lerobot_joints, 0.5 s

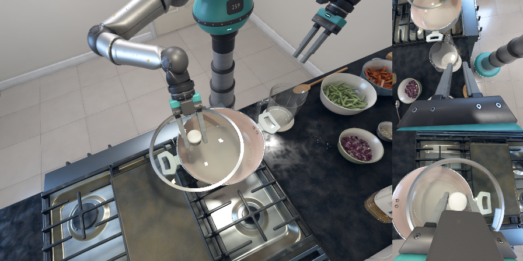R joints 41 76 -41 121 56 -73 49, 446 -324 194, 56 -7 -83, -12 -99 1, 43. L joints 82 71 -78 127 -72 64 -39, 330 112 236, 6 -57 -82, -100 0 -7, 25. Torso joints 380. Camera 733 -397 720, -52 14 -84, 40 91 -9
{"right_j1.pos": 41.3, "right_j2.pos": 75.8, "right_j3.pos": -41.3, "right_j4.pos": 120.9, "right_j5.pos": 55.7, "right_j6.pos": -73.2, "right_j7.pos": 49.1, "right_grip.pos": 53, "left_j1.pos": 81.6, "left_j2.pos": 71.3, "left_j3.pos": -78.0, "left_j4.pos": 126.8, "left_j5.pos": -72.0, "left_j6.pos": 64.2, "left_j7.pos": -39.4, "left_grip.pos": 31, "t1.pos": 380.3}

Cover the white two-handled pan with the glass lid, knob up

{"right_j1.pos": 45.3, "right_j2.pos": 62.6, "right_j3.pos": -46.1, "right_j4.pos": 125.8, "right_j5.pos": 46.6, "right_j6.pos": -85.4, "right_j7.pos": 58.3, "right_grip.pos": 41, "left_j1.pos": 81.5, "left_j2.pos": 71.4, "left_j3.pos": -78.0, "left_j4.pos": 126.9, "left_j5.pos": -71.9, "left_j6.pos": 64.2, "left_j7.pos": -39.5, "left_grip.pos": 31, "t1.pos": 380.2}
